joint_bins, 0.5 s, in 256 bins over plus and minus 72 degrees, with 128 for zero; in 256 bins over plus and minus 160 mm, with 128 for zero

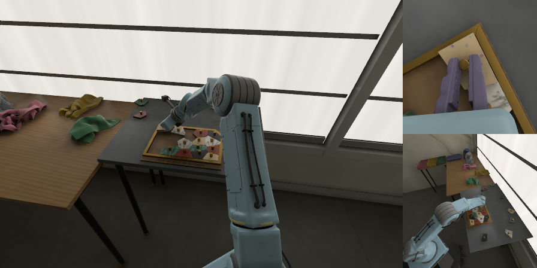R joints 25 48 21 84 38 30 83, 748 -41 892, 57 43 -70, 60 -80 0, 12. Torso joints 449. Base. Head -27 40. Camera 16 146 1446, 68 -35 -64, -45 -89 0

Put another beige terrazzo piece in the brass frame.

129 130 129 128 129 126 126 23 128 128 128 128 128 128
